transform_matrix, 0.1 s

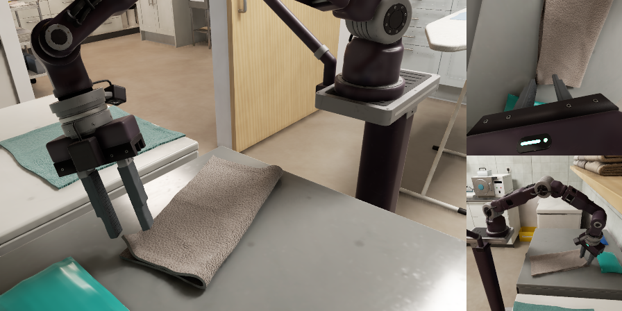R 598 -107 48, -4 32 -95, -64 72 27, 38. Camera 828 318 394, -64 -61 -47, -68 74 -3
matrix: -0.771 -0.636 -0.038 0.598 -0.612 0.723 0.320 -0.107 -0.175 0.270 -0.947 0.048; gripper: 0.038

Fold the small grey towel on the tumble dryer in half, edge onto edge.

matrix: -0.792 -0.606 0.069 0.573 -0.567 0.774 0.283 -0.114 -0.225 0.185 -0.957 0.072; gripper: 0.043
